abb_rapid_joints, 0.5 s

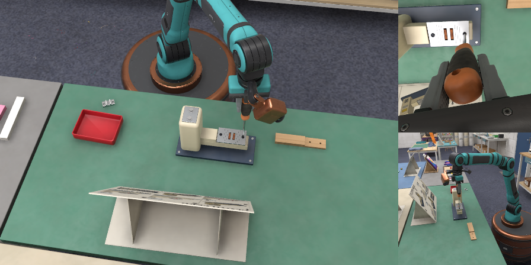R joints -29 17 64 0 99 19, 722 361 239, 0 0 -100, -17 98 0, 33. Camera 1519 351 1295, -54 -9 -83, -14 99 -2
MoveAbsJ [-28.6,16.9,64.1,0.0,98.9,18.6], vmax, fine, tool0;
g_MoveTo 32.9;

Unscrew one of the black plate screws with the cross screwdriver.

MoveAbsJ [-28.5,17.0,64.1,-0.1,98.8,-16.4], vmax, fine, tool0;
g_MoveTo 23.7;
